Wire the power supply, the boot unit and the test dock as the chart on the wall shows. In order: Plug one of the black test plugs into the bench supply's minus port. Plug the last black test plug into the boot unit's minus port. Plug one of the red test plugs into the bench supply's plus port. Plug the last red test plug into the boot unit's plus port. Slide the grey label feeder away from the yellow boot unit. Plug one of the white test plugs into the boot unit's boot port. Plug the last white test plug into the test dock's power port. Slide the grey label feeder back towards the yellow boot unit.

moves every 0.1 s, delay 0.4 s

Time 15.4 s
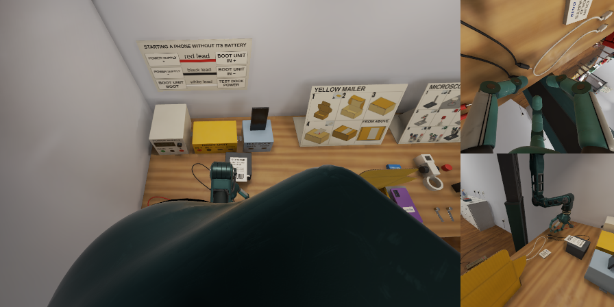C563 R512692288541580456554440442038t500473652i524514653m476514653e497646238 E458562

Rt500516497
Rt500524488
Rt500525485
Rt500523483
Rt500518484
Rt500516484
Rt500513486
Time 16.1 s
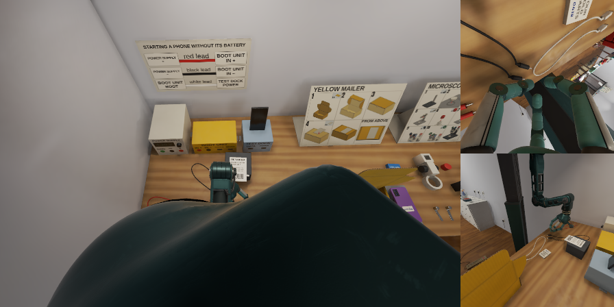C563 R512692288541580456554440442021t500489649i519511653m481511653e497646238 E458562

Rt500512483
Rt500509488
Rt500504492
Rt500501495
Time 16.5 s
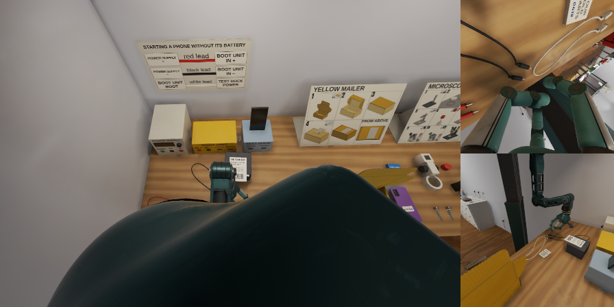C563 R512692288541580456554440442023t500516628i519511653m481511653e497646238 E458562

R500501500
R500505499t500500496
R501511498500501500500t500500496
R501516498500502500500t500500496
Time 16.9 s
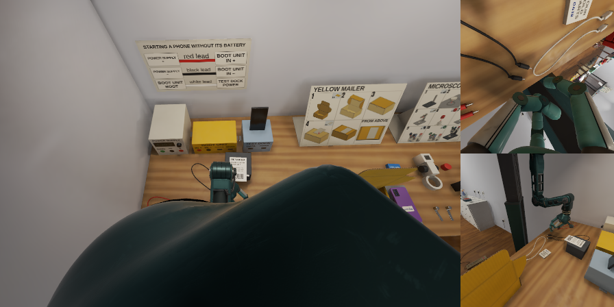C563 R512692288541580456554440442031t500528611i519511653m481511653e497646238 E458562

R501521498500502500500t500500497
R501523499500502500500
R501524499
R500523500501501500500
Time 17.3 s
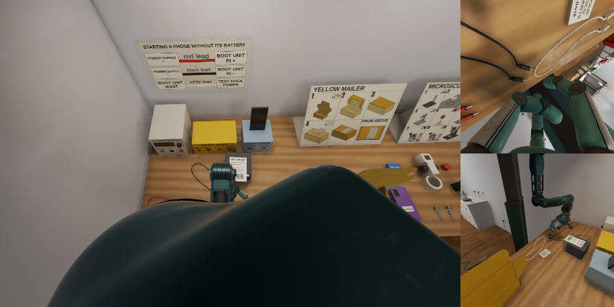C563 R512694288541580455554440441031t500528606i519511653m481511653e497646238 E458562

R500522499501502500500t500501501
R501517500t500501502
R501511500t500501502
R500508498t500501502
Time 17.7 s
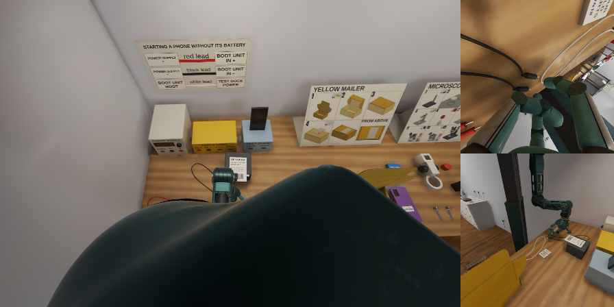C563 R513704287539579454552439440031t500528603i519511653m481511653e497646237 E458562

R500508497
Rt500500501
R500505496494501500500
hold
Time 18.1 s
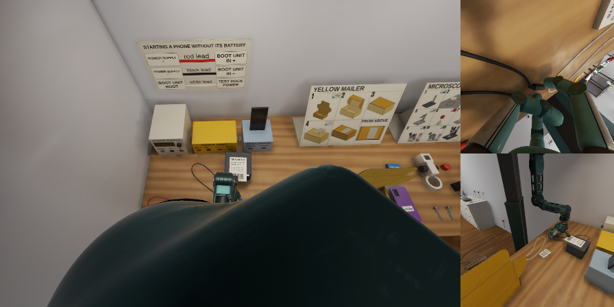C562 R513711288539581456551441437032t500529605i519511653m481511653e497646238 E458562

hold
Ri493496501m507496501
Ri486492493m514492493
Ri486492493m514492493
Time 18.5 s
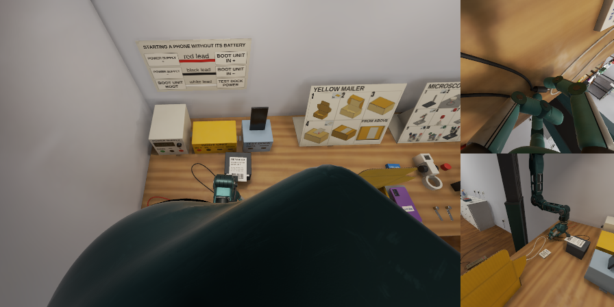C562 R513712288538582458551443435032t500530606i519511653m481511653e496646236 E458562

Ri486492492m514492492
Ri487492491m513492491
hold
Rt500500499
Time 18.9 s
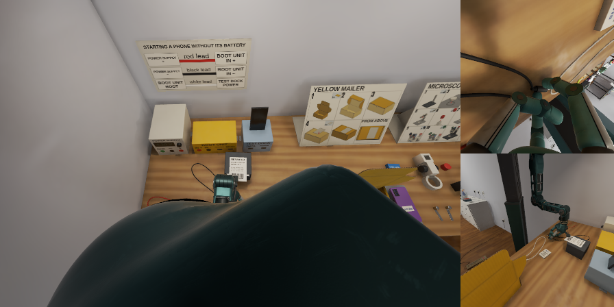C562 R513712288538582458551443435023t500530606i513507652m487508652e496646236 E458562

Rt500500498
hold
Rt500499500
hold
hold
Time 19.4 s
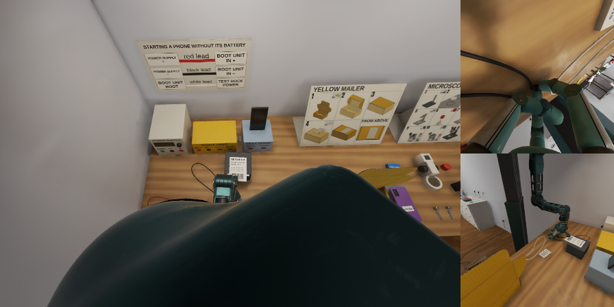C562 R513712288538582458551443435020t500530606i511506650m489506650e497646236 E458562

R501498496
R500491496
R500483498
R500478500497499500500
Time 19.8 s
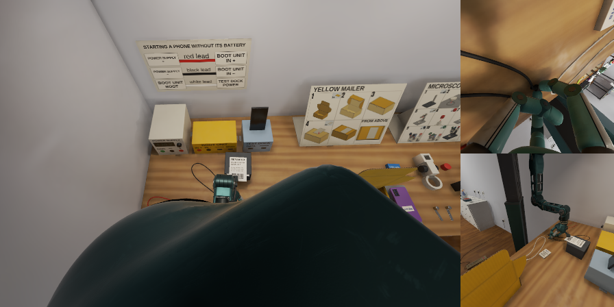C562 R513712288538582458551443435019t500529605i511506650m489506650e497646236 E458562

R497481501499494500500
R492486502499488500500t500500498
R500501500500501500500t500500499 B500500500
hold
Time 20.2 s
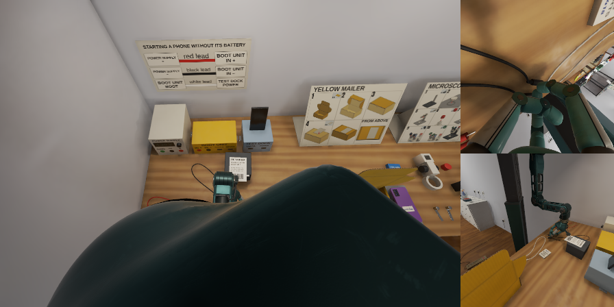C563 R513707287538580454551440438012t500529605i506503647m494503647e496646236 E458562

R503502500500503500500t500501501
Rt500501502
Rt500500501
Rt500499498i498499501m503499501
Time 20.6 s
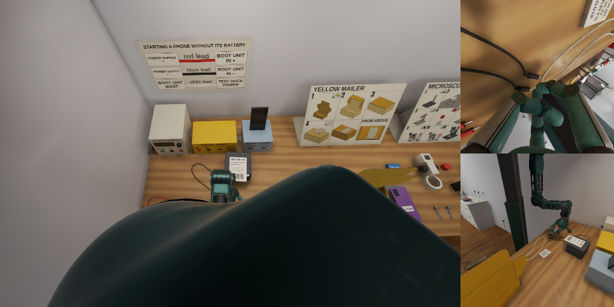C562 R512704287540580456553440440012t500529604i506503647m494503647e497646236 E458562

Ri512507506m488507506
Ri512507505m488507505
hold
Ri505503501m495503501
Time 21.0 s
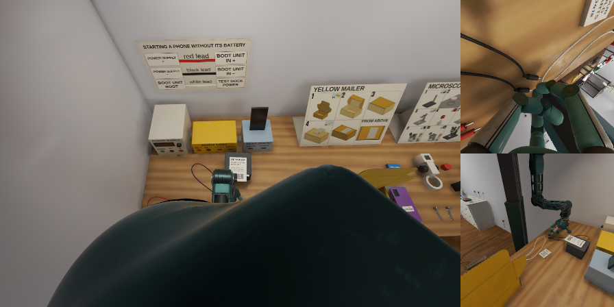C563 R512704287540580456553440440012t500529606i506503647m494503647e497646236 E458562

Rt500500501
hold
Rt500501502
Rt500501502
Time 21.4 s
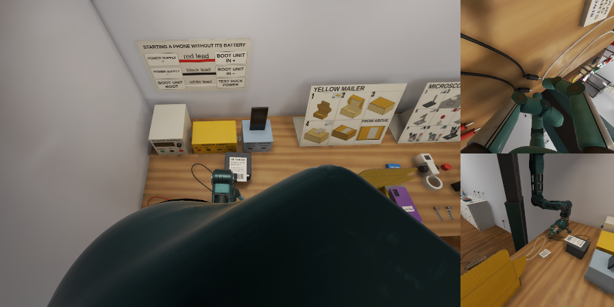C563 R512704287540580456553440440029t500528603i517510652m483510652e496646236 E458562

Rt500501502
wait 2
R501509497503501503500
R502517495505502505500
R502519495505502505500
R501516499504501504500
R500511500
R500506501
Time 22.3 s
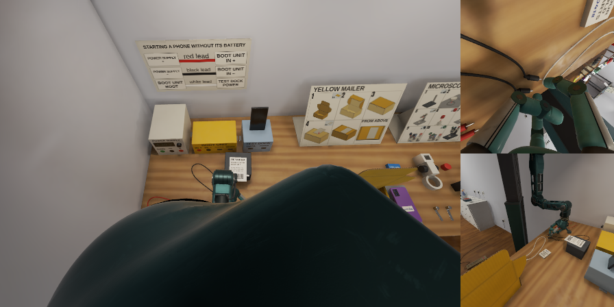C563 R512705287538582457554442438032t500530606i518511652m482511652e496646235 E458562

R500503501501500500500
hold
Ri501501501
hold
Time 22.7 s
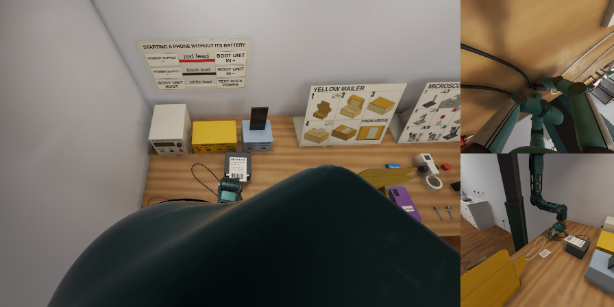C562 R513712286533586460555449435032t500530606i518511652m482511652e496646233 E458562

Ri493496501m507496501
Ri489494496m511494496
Ri490494496
Ri492495496m508495496
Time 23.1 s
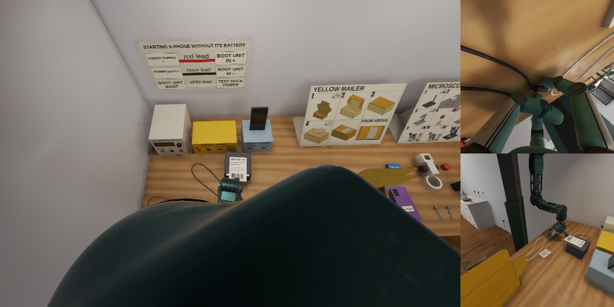C562 R513713286533586461555449434032t500530607i518511652m481511652e496645233 E458562

Ri501499500m499499500
Ri503500501m497500501
Ri505500502m495500502
hold
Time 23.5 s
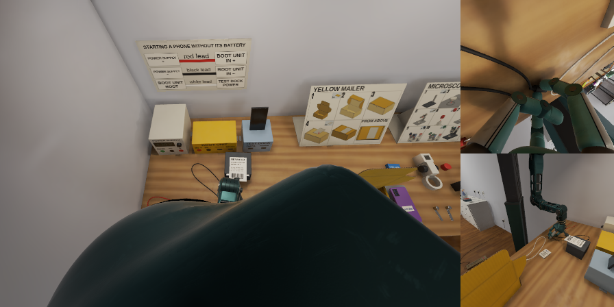C562 R513712287533586461555449434023t500530606i512507651m487507651e496645233 E458562

R500502499
hold
hold
R500501499
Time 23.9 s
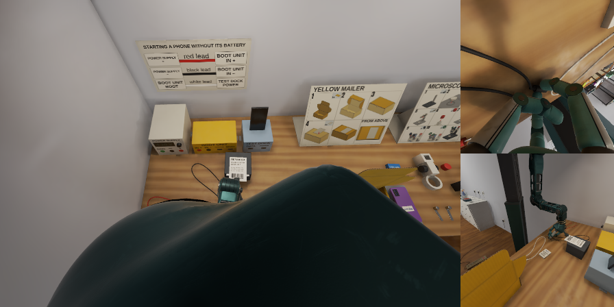C562 R513712287533586461555449434024t500530607i513507651m487508651e496645232 E458562

hold
Ri500500501m499500501
Ri497499500m502499500
Ri496498499m504498499
Rm506497499
Rm506496498
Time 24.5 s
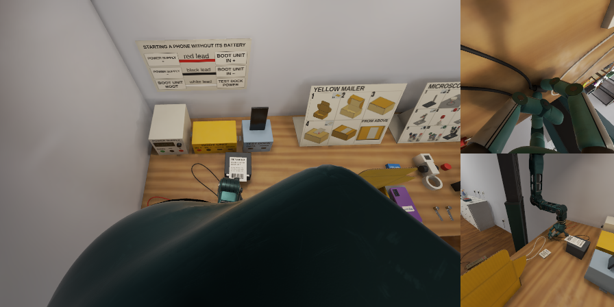C562 R513712286533586461555449434025t500530606i514508651m486508651e496645232 E458562

Rm505497499
Ri496497499
Rt500500499i491495497m510494497
Ri487492492m514492492
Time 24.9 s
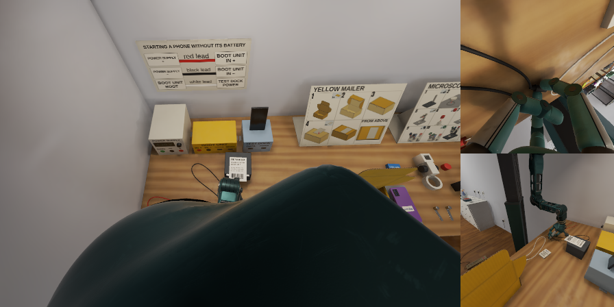C562 R513712286533586461555449434023t500530606i512507651m487507652e496645232 E458562

hold
Rm513492491
Rt500500501m512493492
Ri489494493
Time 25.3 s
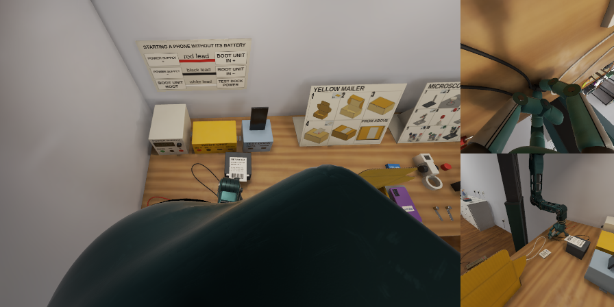C562 R513712286532586461555449434021t500530606i511507652m488507652e496645232 E458562

hold
Rt500499497
Rm511493493
Rm511493494
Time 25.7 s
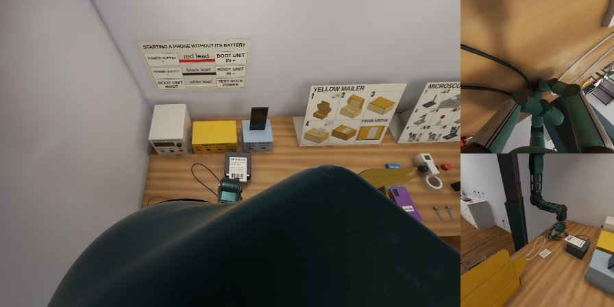C562 R513712286533586461555449434020t500530606i511506651m489506651e496645232 E458562

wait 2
R500498500
R500495500
R500489500
R499485500500499500500
R496485501500493500500
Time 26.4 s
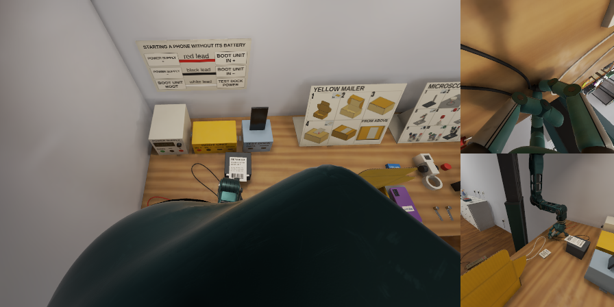C562 R513712286533586461555449434020t500529603i511506650m489506651e496645232 E458562

R492487502500487500500
R487488506500484500500
R482489511499483500500
R479490514499482500500
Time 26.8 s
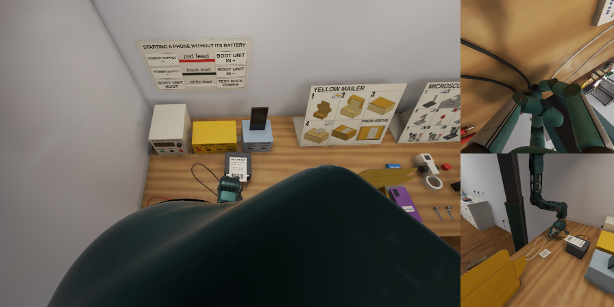C563 R512707286533586462557449435019t500529604i511506650m489506651e495645231 E458562

R479492515500481500500
R479493515500482501500
R479494515500482501500
R479495516500482500500
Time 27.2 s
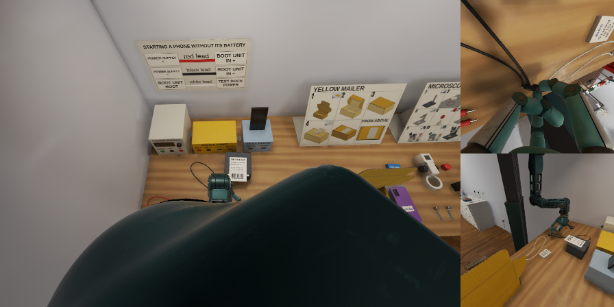C562 R506702290542586471571449451019t500529603i511506650m489506651e497645232 E458562

R479496516500482500500
R478496516500481501500
R478496515500481501500
R479496515500482501500
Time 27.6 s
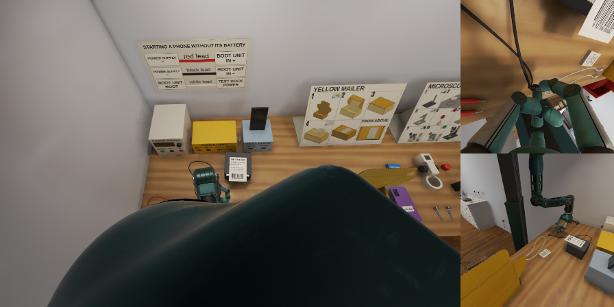C562 R497699297548586485582449473019t500529603i511506650m489506651e498646236 E458562

R479496514499482501500
R478496515500482500500
R478497515500482500500
R479498515500481501500
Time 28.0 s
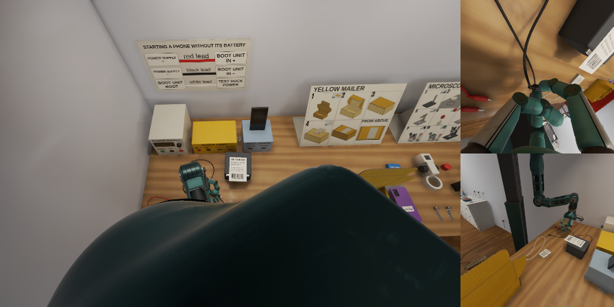C563 R487697304551586499586449498019t500529603i511506650m489506651e496646242 E458562

R479498515500481501500
R479497515500482500500
R479497516500482500500
R479497517500482501500
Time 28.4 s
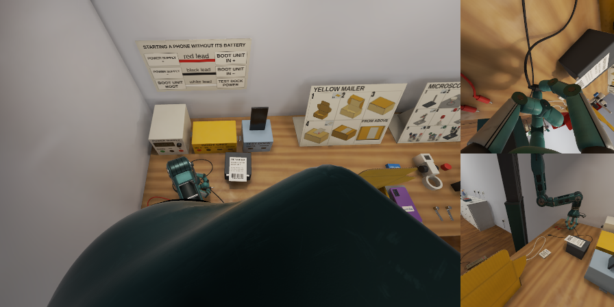C563 R478696311549586513583450522019t500529603i511506650m489506651e493646248 E458562

R479497516499482501500
R479497516499481500500
R480497517500481500500
R480498516500482501500
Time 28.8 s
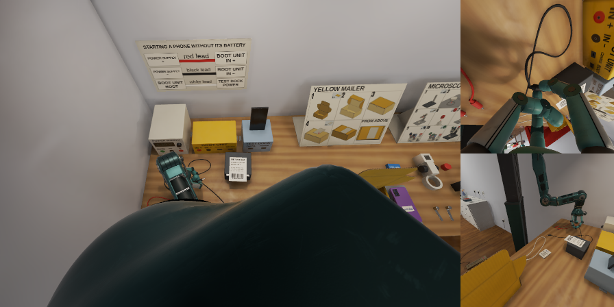C563 R468695318543586526574450545019t500529604i511506650m489506651e489645254 E458562

R480499516500482501500
R481498517500481500500
R481497517500481500500
R481497516500482500500
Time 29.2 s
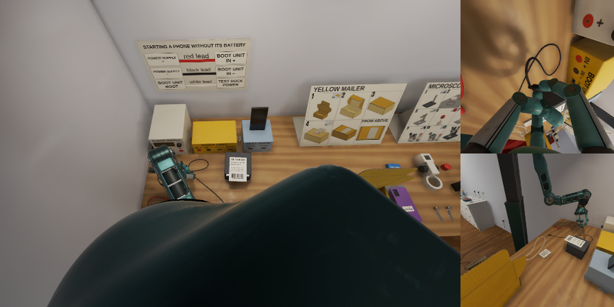C563 R459693326534587536558450564019t500529603i511506650m489506651e485643260 E458562

R481498516500482500500
R481499518500481500500
R482499518500481501500
R484499517500482501500
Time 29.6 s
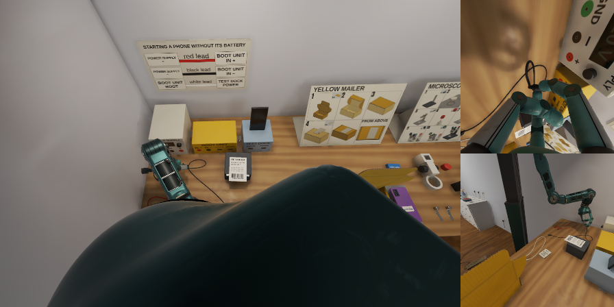C563 R450692334522587544538451578019t500529603i511506650m489506651e480640266 E458562

R486500516500482500500
R490500512500485500500
R495500508500490500500
R498500504500495500500
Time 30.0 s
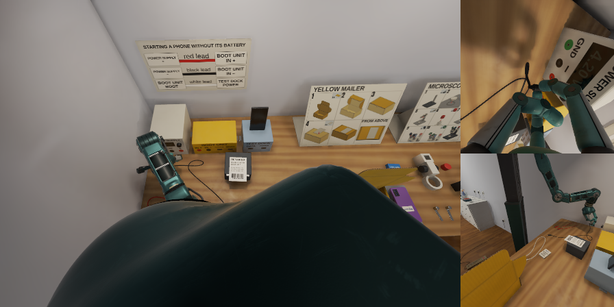C563 R441692341508587549515451586019t500529603i511506650m489506651e476637273 E458562

hold
hold
R497515497
R494528497499500500500
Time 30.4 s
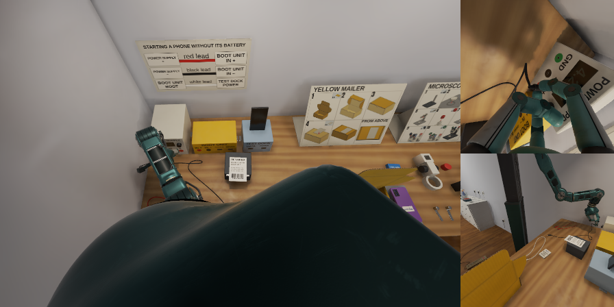C563 R437692346499587549497451587019t500529603i511506650m489506651e473634277 E458562

R492527503498500500500
R493518509
R496509508499501500500
hold
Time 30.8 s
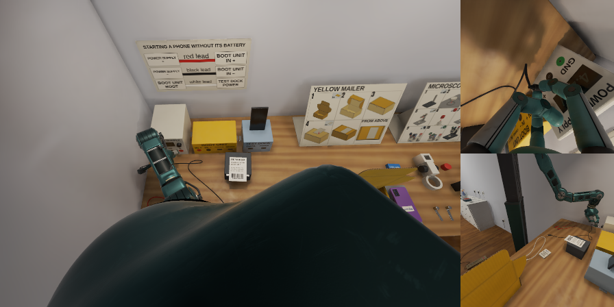C562 R436697346499587549497451587019t500529604i511506650m489506651e473634278 E458562

R500499500500500500500
hold
hold
hold
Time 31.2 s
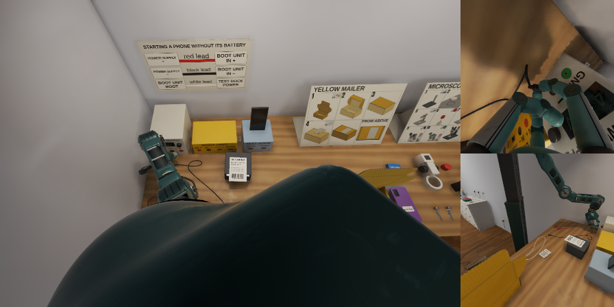C563 R434704348499588547498453588019t500529603i511506650m489506651e470630282 E458562

R501501503
R501500506500499500500
R501499506
R500500505
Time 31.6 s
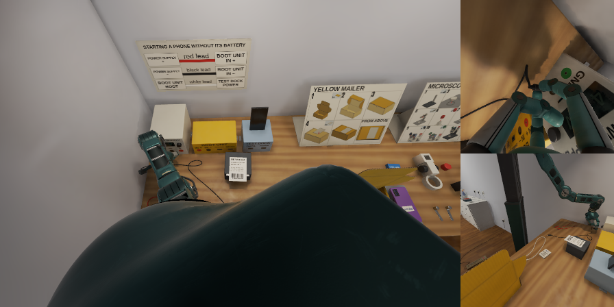C562 R434703348499588547498453588019t500529603i511506650m489506651e469630283 E458562

R500500505
R500499505
R500500503
hold
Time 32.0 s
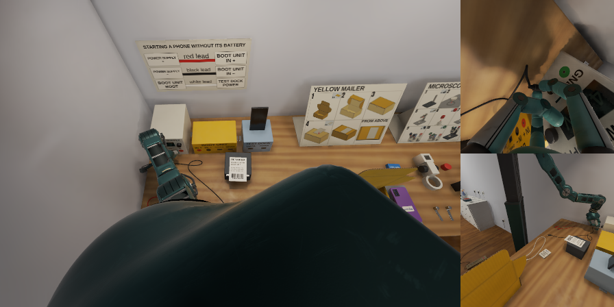C563 R434703350499588547497453588019t500529603i511506650m489506651e469629284 E458562

hold
hold
hold
R500500501503500501500
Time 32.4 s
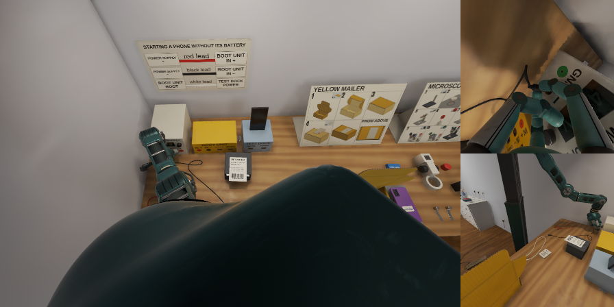C562 R434703352499588547497453588019t500529603i511506650m489506651e468627286 E458562

R500500501506500501500
R499501502507500500500
R499500503507500500500
R499500503
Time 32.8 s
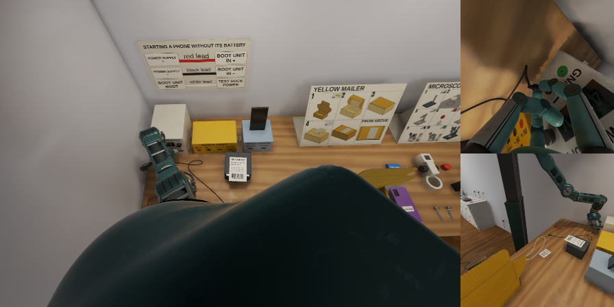C562 R434703352498588548497452588019t500529604i511506650m489506651e468627286 E458562

R499500503502500500500
R500502501t500500501i495497498m507496496
R500503500500500500500i494497496m508495494
R500500500t500500502m508495495
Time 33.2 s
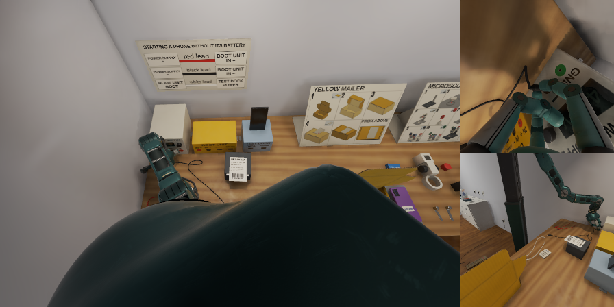C562 R434703353498583556497444583017t500529603i509505650m491505650e470631282 E458562

hold
hold
Rt500500498
Rt500500497
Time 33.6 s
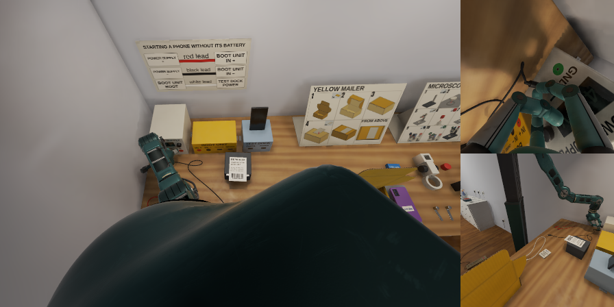C562 R434703353498582557497443582012t500529604i506503647m493504649e470631282 E458562

hold
R499501498
R500501495t500500501
R500500495
Rt500500502
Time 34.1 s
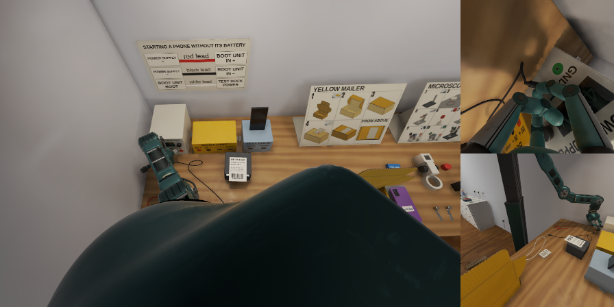C562 R434703353498582557497443582012t500529604i506503647m494504648e470631281 E458562

Rt500500502
hold
Ri500500503m500500502
Rt500500498i512507505m490506504
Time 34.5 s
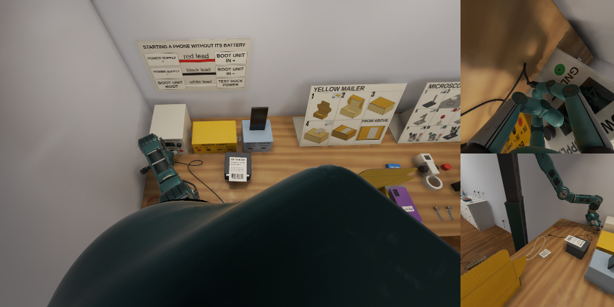C563 R434703352498582557497443582012t500529604i506503647m494504649e470632280 E458562

Rt500500497m490506503
hold
Ri505503501m494503501
R500500500t500500501
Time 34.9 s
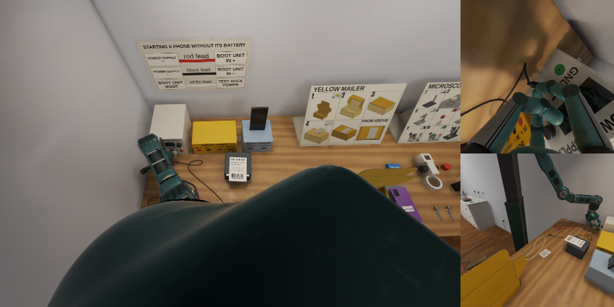C563 R434703352498582557497443582013t500529606i506504648m493504649e470632280 E458562

hold
Rt500500502
Rt500500502
Rt500500502
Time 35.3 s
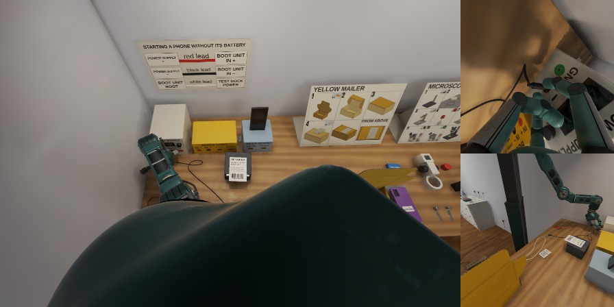C563 R434703352498582557497443582029t500529603i517510652m483510652e471632280 E458562

Rt500500502
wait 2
R500505498505500500500
R500510496510500500500
R500508496507499500500
R500502499503499500500
hold
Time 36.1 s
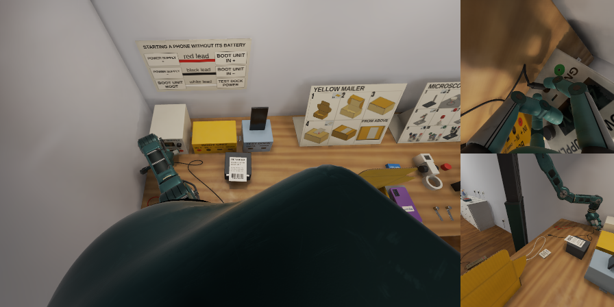C563 R434703352498582557497442582032t500529607i519511652m481511653e470632280 E458562

R500500500
Ri493496501m507496501
Ri489494497m511494497
Ri489493496m512493495
